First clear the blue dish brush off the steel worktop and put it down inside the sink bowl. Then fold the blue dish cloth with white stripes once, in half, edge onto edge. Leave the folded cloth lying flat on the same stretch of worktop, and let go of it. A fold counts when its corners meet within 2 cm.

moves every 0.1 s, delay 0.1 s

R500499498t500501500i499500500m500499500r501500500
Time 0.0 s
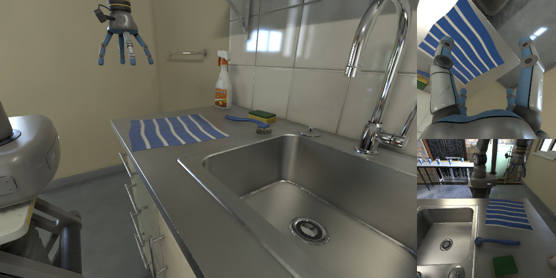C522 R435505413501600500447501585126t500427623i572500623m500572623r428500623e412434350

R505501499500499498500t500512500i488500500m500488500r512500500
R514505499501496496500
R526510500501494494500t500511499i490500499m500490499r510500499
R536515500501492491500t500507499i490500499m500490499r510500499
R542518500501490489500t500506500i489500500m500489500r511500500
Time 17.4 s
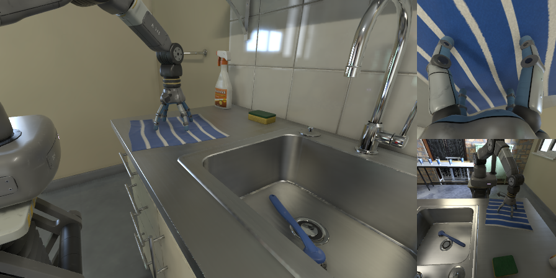C522 R466557422500600500434501575126t500428623i573500623m500573623r427500623e435465372

hold
R500500499
R500502498
R500503498
R499503499
R499503499
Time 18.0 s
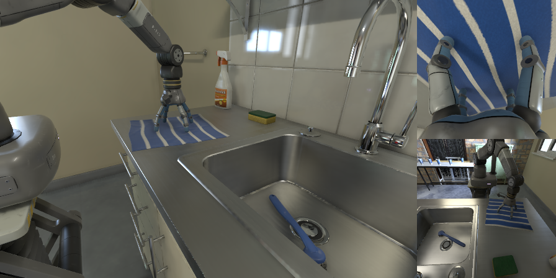C522 R467558422500600500434501575126t500428623i573500623m500573623r427500623e435466372

R499503499
R500503498
R500499499
Rt500500501m500499500
R499499499
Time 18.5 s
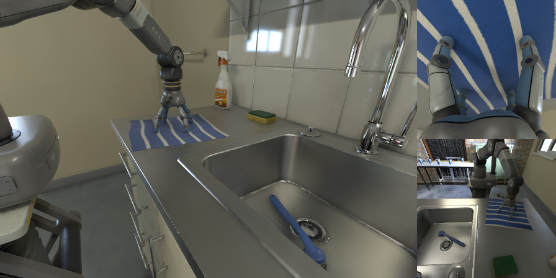C522 R467559422500600500434500575126t500428623i573500623m500573623r427500623e435467372

Ri499500500
hold
R500499498
hold
R499500499500498500500t500500499
R497500500500495500500
R496500501501491501500
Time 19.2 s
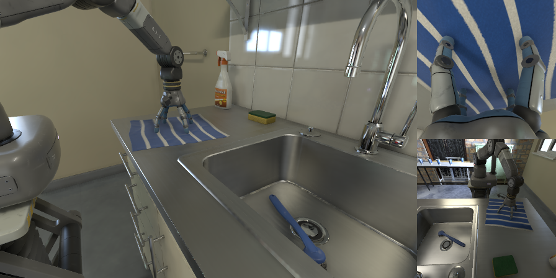C522 R466559422501600500433501574126t500427623i573500623m500573623r427500623e435467372

R495501502501489501500r501500500
R494501503500488500500
R493501503500486500500t500501501
R493501503500484500500i500500501
R492501503500484500500
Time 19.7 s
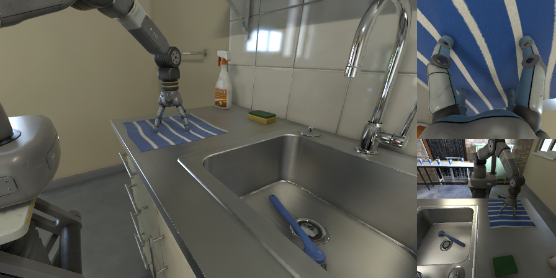C522 R464560424500600500419500559126t500427622i573500623m500573623r427500623e434467373

R493501503500486500500t500501501
R494501502500487500500
R495501501500489501500t500501501
R495502501501491501500
R496502501501493500500t500502501
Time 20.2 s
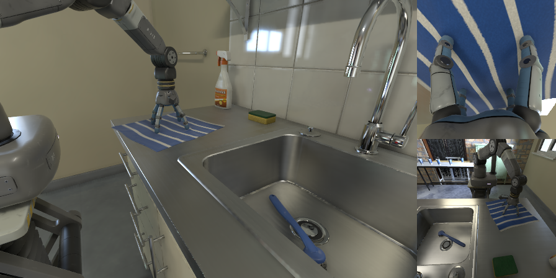C522 R461560426500600500407500537126t500426623i574500623m500573623r427500623e432467374

R497501500500495500500i498500500
R499501500t500503501
hold
Rt500503501
hold
R500498499500500500500
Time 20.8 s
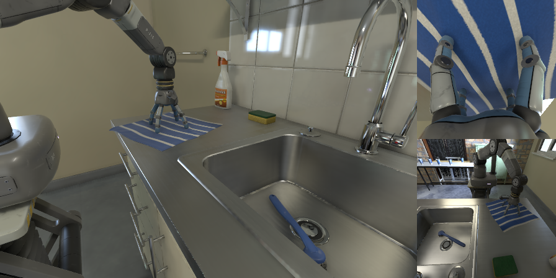C522 R460560426500600500405500530126t500427623i573500623m500573623r427500623e431467375

R499489499i498500501r501500501
R497480498501499501500t500502500i499500500
R489473497501495501500t500499499i501500500r499500500
R481471496500491500500i501500500
R478476497500490500500
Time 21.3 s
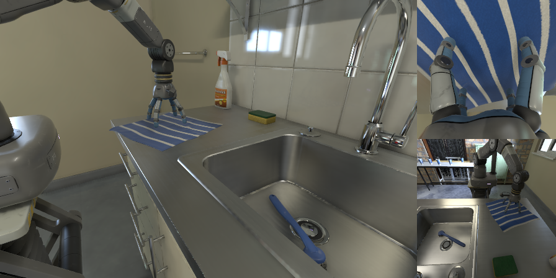C522 R458553426500600500404499527126t500429624i572500623m500573623r428500624e430462373

R479483497500490500500t500499500
R487491498
R496496498
hold
hold
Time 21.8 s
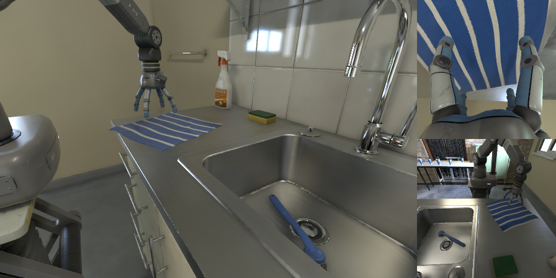C522 R450545425500600500401500515126t500427623i573500623m500573623r427500623e425455370

hold
Ri503500498r497500498
Ri511500494r490500495
Ri515500492r485500491
Ri519500489r485500491
Rr487500491
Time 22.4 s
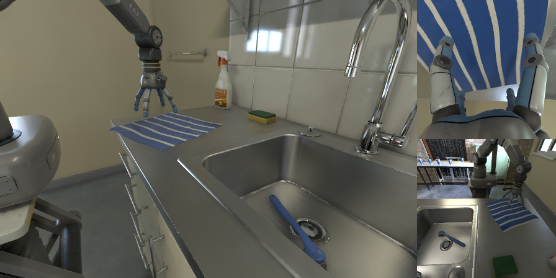C522 R450545425500600500401500515126t500427623i581500619m500573623r419500619e425455370

Ri510500492r489500492
Ri505500496
hold
R499499499500499500500t500504500m500495500
R493499498501499497500t500512500m500488500
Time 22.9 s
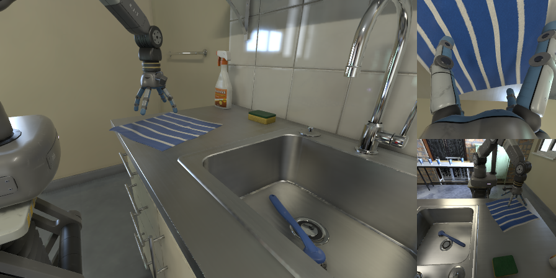C522 R450545425500600500401500515126t500428623i596500608m500572623r403500608e425455370

R486500497501498494500m500488500
R477501496501497490500t500510499m500489499
R471502496501496486500t500507500m500489500
R468503496501496485500t500506500m500489500
R466503495502496485500t500505500m500488500
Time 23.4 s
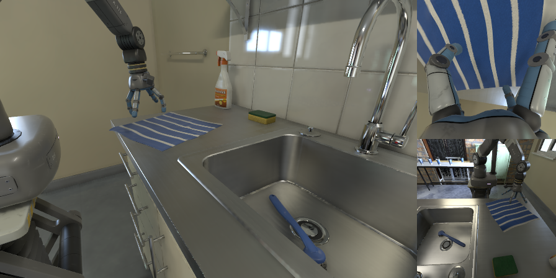C522 R439546424517598503402517510099t500443623i596500609m500555623r403500608e413448369

R466503495502496484500t500506500m500488500
R466503495502496484500t500507500m500488500
R466503495502496484500t500508500m500488500
R467503494501496484500t500508500m500488500
R467504495501496484500t500508500m500488500
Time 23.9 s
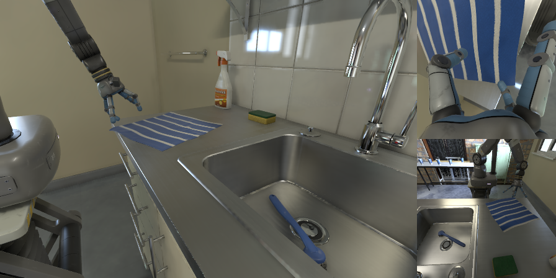C522 R423548422542590509409542504074t500452623i596500609m500539623r403500608e400447369

R468504496502496484500t500509500m500495500
R473506496502496485500t500512500m500494500
R479508496501497487500t500512500
R486509497501498490500t500503499m500495499
R492509498501498494500t500511496i498500501m500482493r502500502
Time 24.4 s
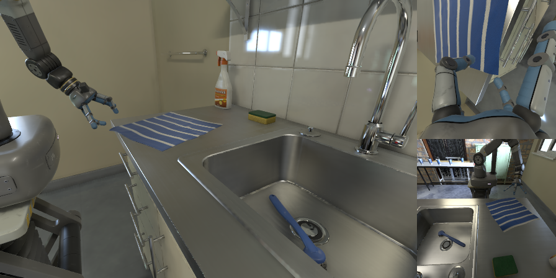C522 R407552420567573517426568500046t500469623i596500609m500528623r403500608e382455373

R495510498t500504499i499500500m500496499r501500500
R497510498t500512497i499500501m500487495r502500502
R498511499t500497502i502500499m500506503r499500499
R500511499t500498502m500508503r497500497
R501511499r497500498
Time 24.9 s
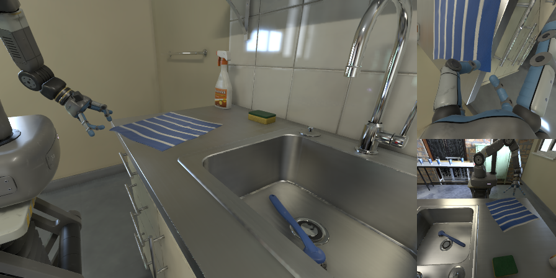C522 R405557419569570518429570499026t500477621i596500609m500516620r406500611e379459375

R502510499
R501506499i501500499m500503500
hold
R500499499500500500500
hold
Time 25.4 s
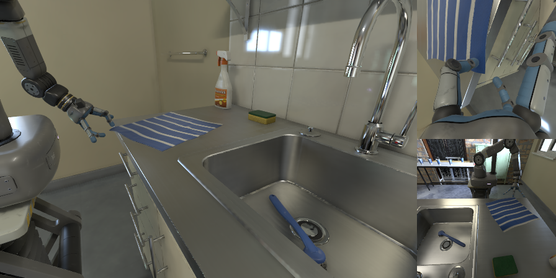C522 R405562419569570518429570499040t500473623i595500609m500526623r404500608e379462377

R501499499
R505499500
R509499501
R512499502
R512499502
R512500501
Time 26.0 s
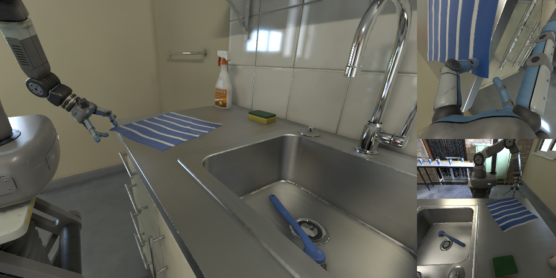C522 R409562420569570518429570499040t500473623i595500609m500527623r404500608e382462378

R511500501
R507499500
hold
hold
hold
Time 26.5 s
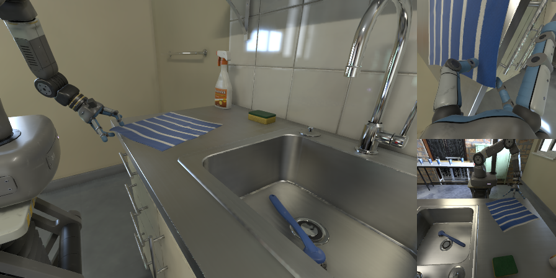C522 R413562421569570518429570499040t500473623i595500609m500527623r404500608e384462378

R499497499t500506500i501500499m500496500
R498496499
R497496499t500506500m500496500
R498496499t500506500m500495500
R498496499t500505500
R498496499t500505500m500495500
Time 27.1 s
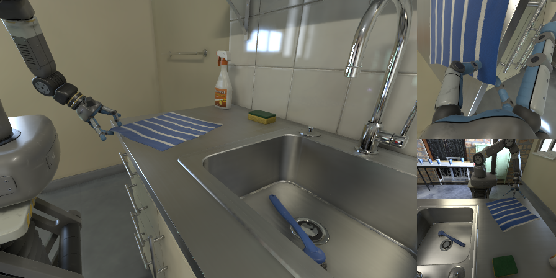C522 R412561421569570518429570499029t500480623i595500610m500522623r404500608e383461378

R498496499t500506500m500495500
Rt500505500m500495500
R499497499t500506500m500495500
R498496499t500506500m500495500
Rt500506500m500495500
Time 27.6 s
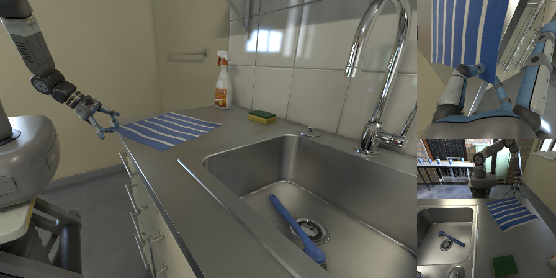C522 R411560421569570518429570499014t500488623i595500610m500516623r404500608e383461377

R499498499t500506500m500495500
R499498499t500506500m500495500
R499497499t500506500m500495500
Rt500506500m500494500
R500499499t500505499m500493499
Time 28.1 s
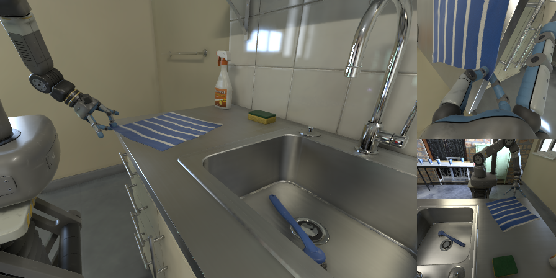C522 R410559421569570518429570499000t500497624i595500610m500510624r404500608e382460377

Rm500491500
Rt500509495m500485496
Rt500520486i499500501m500473480r504500503
Rt500529476i497500503m500462463r505500504
Rt500532472i494500505m500460457r505500504
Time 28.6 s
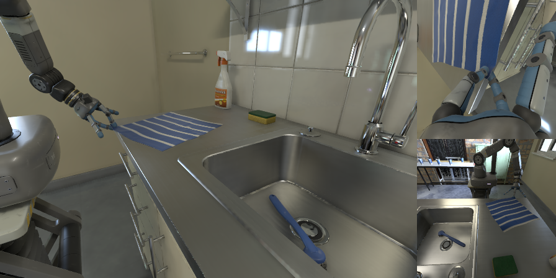C522 R410559421569570518429570499000t500497626i595500610m500507627r404500609e382460377

Rt500530474i493500505m500460459r505500504
Ri494500504m500459460r505500504
Rt500528476i495500503r505500504
Ri494500504r506500504
Ri494500503r506500504
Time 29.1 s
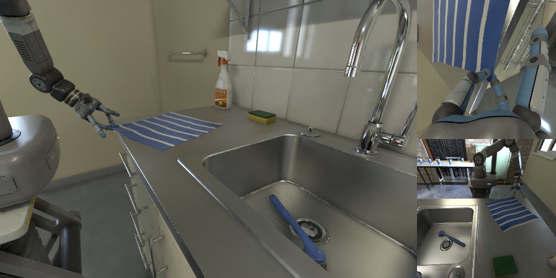C522 R410559421569570518429570499000t500501623i586500616m500510626r412500615e383460377

Ri494500503r506500503
Ri496500502r506500503
Ri495500502r506500503
Rr505500503
Rr504500502
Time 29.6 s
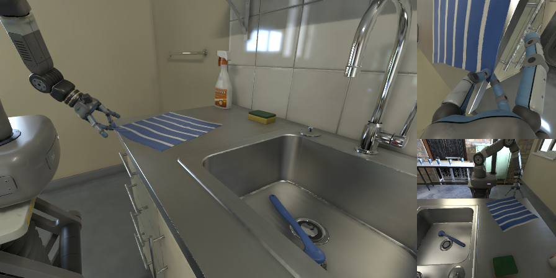C522 R410559421569570518429570499000t500501623i579500620m500510626r420500620e382460377

hold
hold
hold
hold
R506490499498500504500
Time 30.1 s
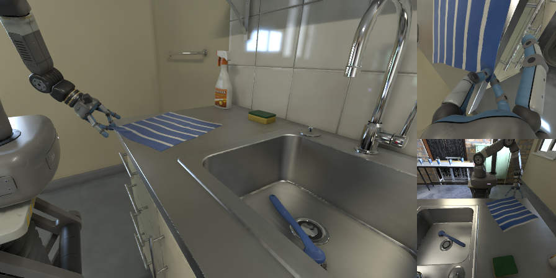C522 R410559421569570518429570499000t500501623i576500621m500509625r424500622e382460377

R512480499496500508500
R517473498494501510500
R519470499493501512500
R523472500494501513500
R526478501495503512500
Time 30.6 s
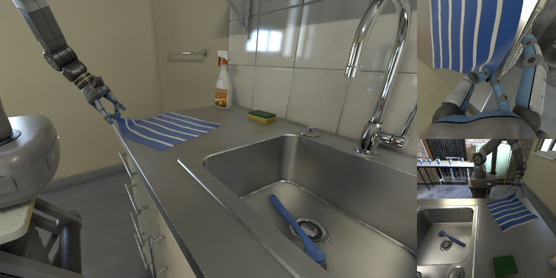C522 R418547421556582509418557494000t500501623i576500621m500509625r424500622e392450372

R531486503497506509500
R534494504500508506500
R536498505501509505500
R536499505501509504500
R536500504501509504500
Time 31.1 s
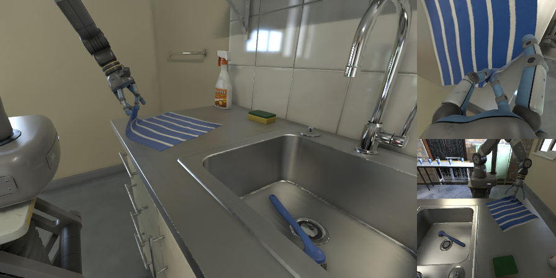C522 R438543425543590499410543505000t500501623i576500621m500510626r424500622e407449371

R536500504501509505500
R536500504501509505500
R536501504501509504500m500457459
R536501504501508504500
R536500504501508505500
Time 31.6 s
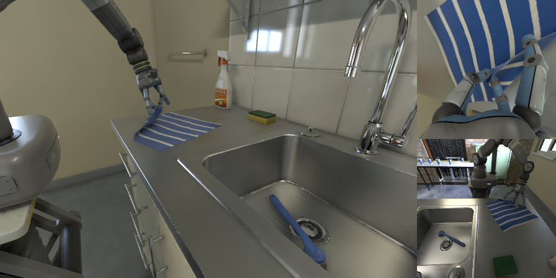C522 R455544428534594494408535519000t500502622i576500621m500510626r424500622e417455373

R535500505501509505500
R535500505501509504500
R530500504502507504500
R523500502502506503500
R512499500
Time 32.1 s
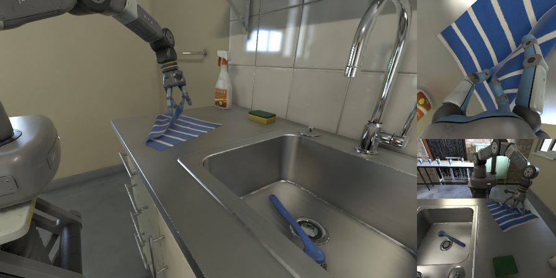C522 R474545431524597491410525535000t500503622i576500621m500511626r424500622e431471377

R504499499500501500500
hold
R499498499
hold
hold
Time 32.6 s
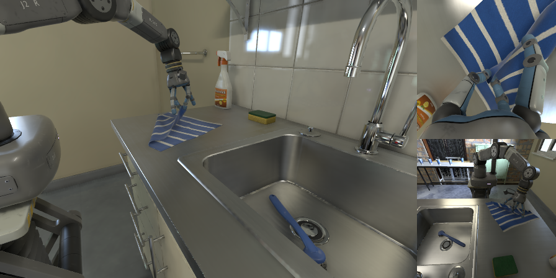C522 R475545431524597491410525536000t500503622i576500621m500511626r424500622e431473377

hold
hold
hold
hold
hold
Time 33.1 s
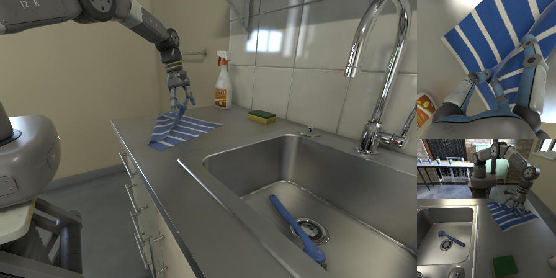C522 R475545431524597491410526536000t500503622i576500621m500511626r424500622e431473377

hold
hold
hold
hold
hold
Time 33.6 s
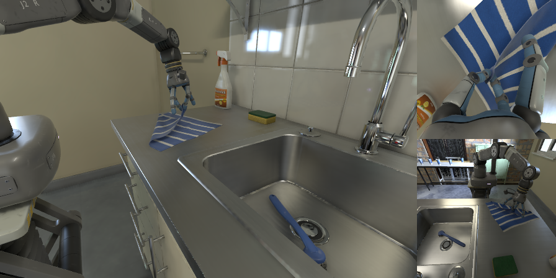C522 R475545432524597490410526536000t500502622i576500621m500510626r424500622e431473377

hold
R508500490501500501500
R517502482501499502500
R522503478501499503500
R524503476502499503500
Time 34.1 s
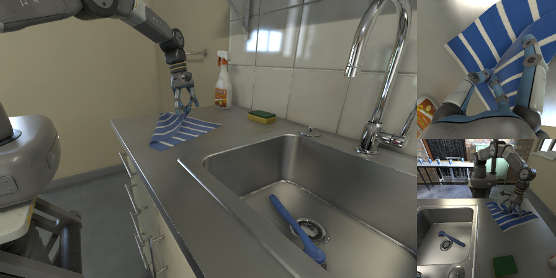C522 R480546427522597491409523535000t500502622i576500621m500510626r424500622e433471375

R525503475502499503500
R525503475501500503500
R524504475501500503500
R525504475501499503500
R525503475502499503500
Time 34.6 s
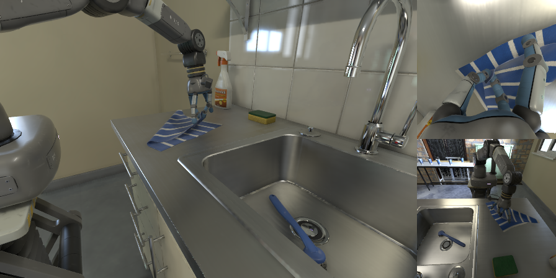C522 R496549414515599494407516534000t500502622i576500621m500510626r424500622e444471368

R524503475
R521503478501500502500
R516502483501499502500
R509500490
hold
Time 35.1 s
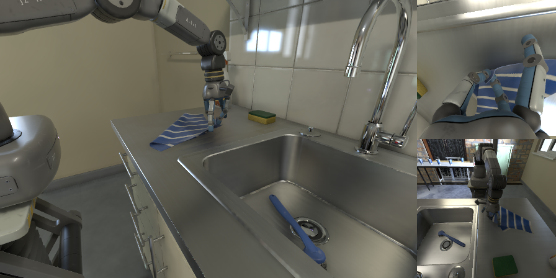C522 R506551405511599496407512533000t500502622i576500621m500510626r424500622e450474363

hold
hold
hold
hold
R494498493501504502500
R488496487502508503500
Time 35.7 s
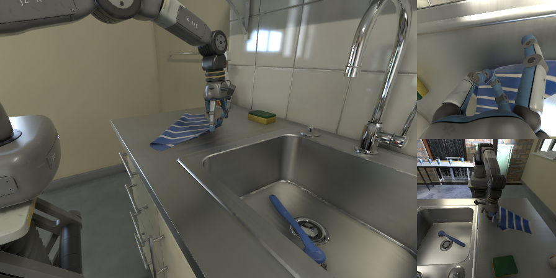C522 R506551404512599496407512533000t500502622i576500621m500510626r424500622e450475363

R483494483502511504500
R480493480503513505500
R479493478503514505500
R478493478503514505500
R478494481503514505500
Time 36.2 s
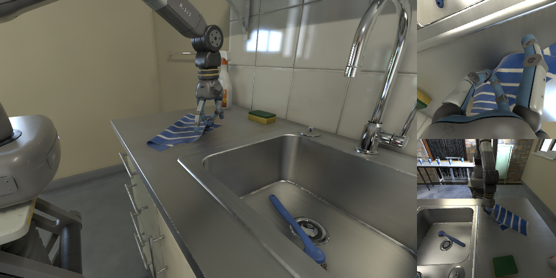C522 R496548394503600499416503555000t500502622i576500621m500510626r424500622e447458355

R479494484504514505500
R482495489504515504500
R484495492504516503500
R485495493504517503500
R485496494504517503500
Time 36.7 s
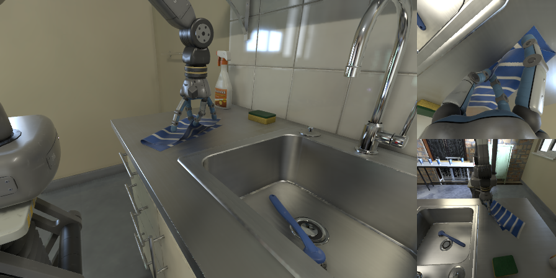C522 R487546388497600506433493574000t500502622i576500621m500510626r424500622e443450351

R484496494504516503500
R484496495504516503500
R484495495504516503500
R484495495504516502500
R485496495504515502500
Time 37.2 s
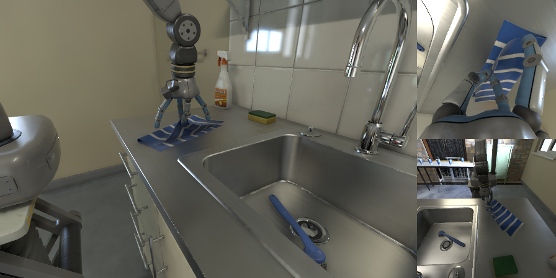C522 R479544386495599515460484590000t500502622i576500621m500510626r424500622e439444346

R486497495504514502500
R490497496503511502500
R493497497502507502500
R496498498501504501500
hold
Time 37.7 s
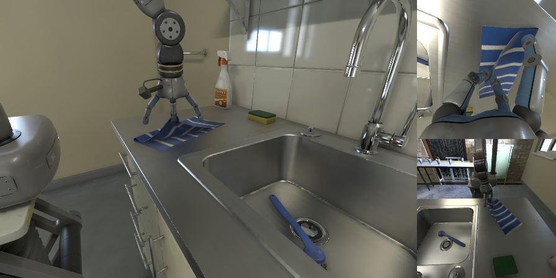C522 R472543384495597522483477596000t500502622i576500621m500510626r424500622e435439343

R499499499
hold
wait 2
R496504496503501500500
R493509493506503500500
R491512491507504500500
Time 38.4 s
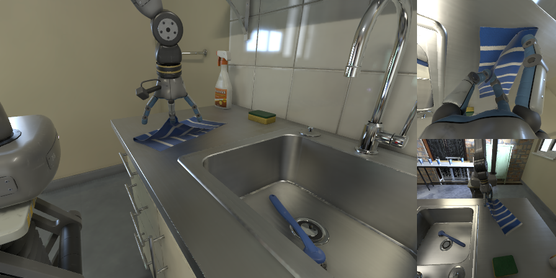C522 R471544384496597525485474595000t500502622i576500621m500510626r424500622e435439342

R491513490507504500500
R490513490507505501500
R490513490507505501500
R491513490507504500500
R491513491507504500500
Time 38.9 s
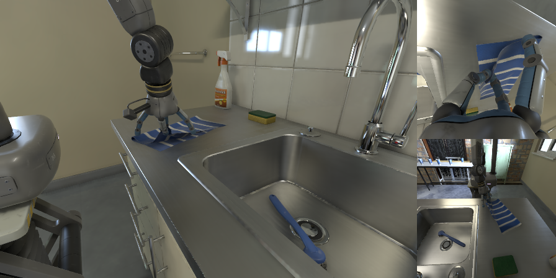C522 R467551380497593537492463592000t500502622i576500621m500510626r424500622e437440340

R492511493506504500500
R494507494505503500500
R496503496
hold
hold
